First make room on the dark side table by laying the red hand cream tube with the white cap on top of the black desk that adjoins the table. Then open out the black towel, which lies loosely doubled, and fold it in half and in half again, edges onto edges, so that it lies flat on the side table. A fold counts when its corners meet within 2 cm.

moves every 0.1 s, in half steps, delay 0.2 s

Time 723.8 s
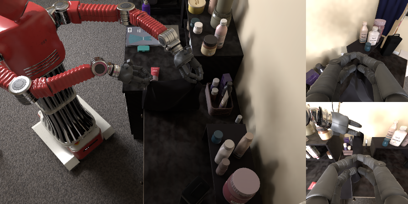C556 R491739443590543505505501400000t518496647i518505647m482509645r482492646e360722415 L548739444558544431424499435000t519503648i518494649m482492647r482509647e461725546

R497536461501504502500 L494536459
R496538458501504502500 L494536454500496500500
R496540455499504503500 L494540454
R498540459499504503500 L493540457500498500500
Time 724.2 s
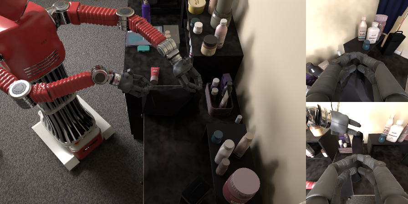C556 R491747434589545502502501400000t518496647i518505647m482509645r482493646e359726413 L547747435559545433425499433000t519503648i518494649m482492647r482509647e460727538

R499534465500504500500 L494534465500498500500
R496530469500504500500 L494528469
R495520476 L496522478
R498512486 L499512485499498498500
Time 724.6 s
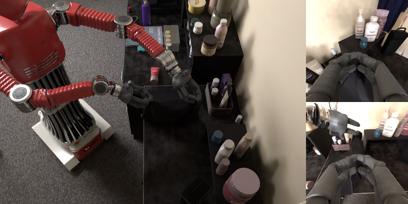C556 R490756425589546500499501400000t518496647i518505647m482509645r482493646e357731411 L547756426560546434427499432000t519503648i518494649m482492647r482509647e457731527

R497504495 L500504496
R497500499 L497498499500500500500
L499496503
hold
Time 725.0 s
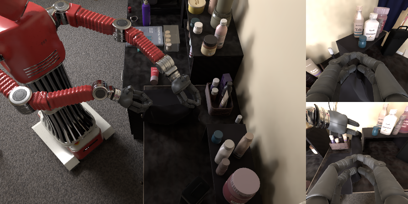C556 R490759422589546499498501400000t518496647i518505647m482509645r482493646e357733410 L547760423561545435427499432000t519503648i518494649m482492647r482509647e455733522

hold
hold
Re502502504 Le498496496
R499494503 L498494501
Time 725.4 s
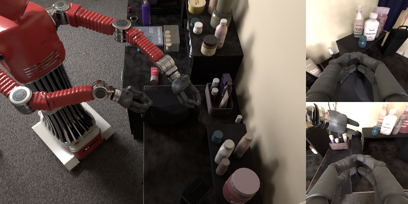C556 R490760422589546499498501400000t518496647i518505647m482509645r482493646e357733410 L547760423561545435427499432000t519503648i518494649m482492647r482509647e455733522

R499494503500502500500
Re502506499 Le503506501
hold
Re500506496 Le504508503
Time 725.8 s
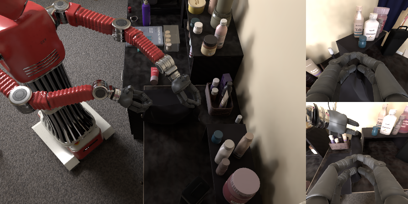C556 R490759422589547498498501400000t518496647i518505647m482509645r482493646e357733411 L547759423561545435427499432000t519503648i518494649m482492647r482509647e455732521

Re500506496 L499490503e504508505
R496496502
Re500510496 Le504510505
Re502512495 Le506514504
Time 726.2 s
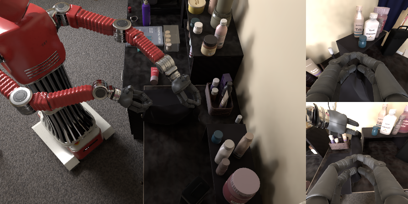C556 R490759422589546498498501400000t518496647i518505647m482509645r482493646e357734410 L547759423561545435427499432000t519503648i518494649m482492647r482509647e456734522

Re502514495 Le506516504
Re503512496 Le506512504
Re502516495 L496494502e507516506
R498494501e504516494 Le507516506
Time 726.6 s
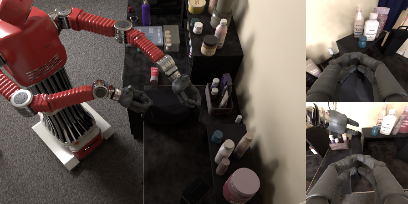C556 R490759422588547498498501400000t518496647i518505647m482509645r482493646e357737409 L547759423561545435427499432000t519503648i518494649m482492647r482509647e457736523

R498494501e504516494 Le506518504
Re504516494 L498494501e508520503
Re504518494 Le508520503
Re504520494 Le508522503
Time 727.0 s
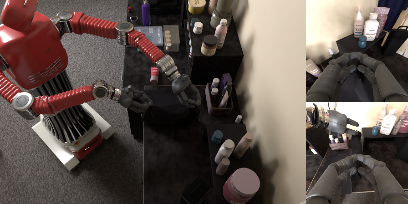C556 R490759422588547498498501400000t518496647i518505647m482509645r482493646e358740408 L547759423561545435427499432000t519503648i518494649m482492647r482509647e458740524

Re506520495 Le507522501
Re505518496 L499492503e507522501
Re505516496 Le507520501
Re506518495 Le506520499
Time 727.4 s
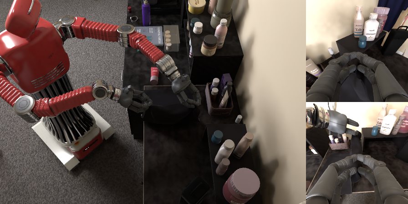C556 R490759422588547498498501400000t518496647i518505647m482509645r482493646e358744406 L547759423561545435427499432000t519503648i518494649m482492647r482509647e460745525

Re506520495 Le506522499
Re506520495 Le506522499
R499494503e507520497 Le506522499
Re507520497 Le508522498
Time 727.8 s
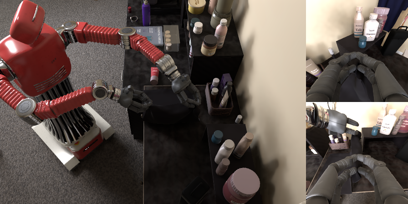C556 R490759422588547498498501400000t518496647i518505647m482509645r482493646e360748405 L547759423561545435427499432000t519503648i518494649m482492647r482509647e462749525

Re507522497 Le507524497
Re507522497 Le507524497
Re507522497 Le507524497
Re507522497 Le506526495
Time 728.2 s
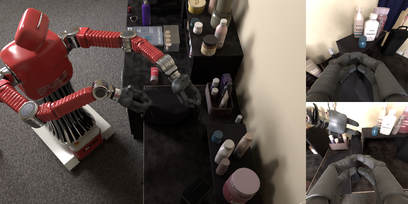C556 R490759422588547498498501400000t518496647i518505647m482509645r482493646e361753404 L547759423561545435427499432000t519503648i518494649m482492647r482509647e463754524

Re507522497 Le506524495
Re508522498 Le507522492
Re510522498 Le506526493
Re508522498 Le506526493
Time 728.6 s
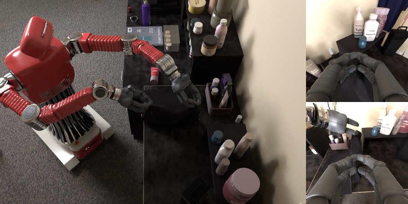C556 R490759422588547498498501400000t518496647i518505647m482509645r482493646e363757403 L547759423561545435427499432000t519503648i518494649m482492647r482509647e465759523

Re510524498 Le506526490
Re511524499 L498496501e506526490
Re511524499 Le506526488
Re511522499 Le504524489
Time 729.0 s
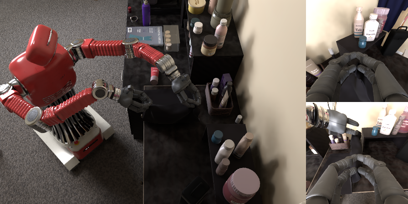C556 R490759422588547498498501400000t518496647i518505647m482509645r482493646e365762403 L547759423561545435427499432000t519503648i518494649m482492647r482509647e466765522

Re507520501 Le502520490
Re509518500 Le501520488
R498500501e510522502 Le503522488
Re510522502 Le502522486
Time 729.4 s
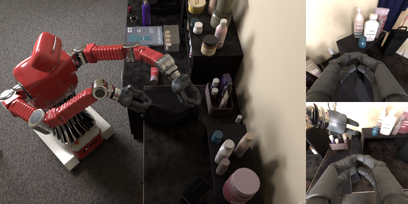C556 R490759422588547498498501400000t518496647i518505647m482509645r482493646e367767403 L547759423561545435427499432000t519503648i518494649m482492647r482509647e467770519

Re511520504 L498496501e502522486
Re509518505 Le501518488
R498498501e508516503 Le501516488
Re506514504 L498498501e501514488
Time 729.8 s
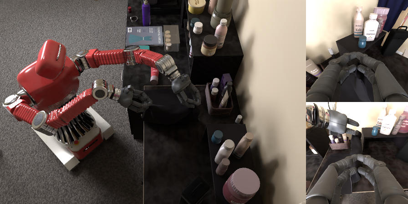C556 R490759422588547498498501400000t518496647i518505647m482509645r482493646e369771403 L547759423561545435427499432000t519503648i518494649m482492647r482509647e467774516

hold
Re506512504 Le500512491
hold
R500502500e508514503 L500502500e500512491
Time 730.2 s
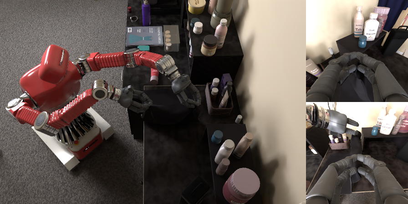C556 R490759422589546498498501400000t518496647i518505647m482509645r482493646e370774404 L547759423561545435427499432000t519503648i518494649m482492647r482509647e467777514

hold
R500502500e505510502 Le501510493
L498496501
hold
